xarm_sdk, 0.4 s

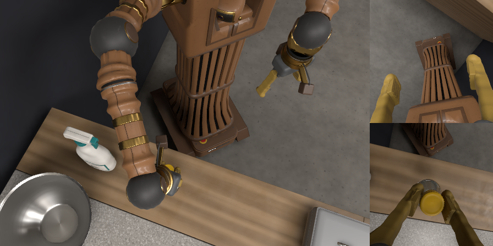R 507 -396 221, -29 30 -91, 73 68 0, 25. L 429 -37 280, 0 0 -100, 0 -100 0, 100. Camera 681 -442 970, -34 17 -93, 42 91 1
right.set_servo_cartesian([506.9, -395.9, 221.2, -179.8, -24.4, 133.0])
right.set_gripper_position(212)
left.set_servo_cartesian([429.5, -36.6, 280.3, -179.8, 0.1, 0.0])
left.set_gripper_position(850)

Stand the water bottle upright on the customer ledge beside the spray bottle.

right.set_servo_cartesian([505.5, -397.0, 218.1, -179.7, -24.4, 133.3])
right.set_gripper_position(2)
left.set_servo_cartesian([429.0, -36.3, 280.5, -179.9, 0.0, 0.0])
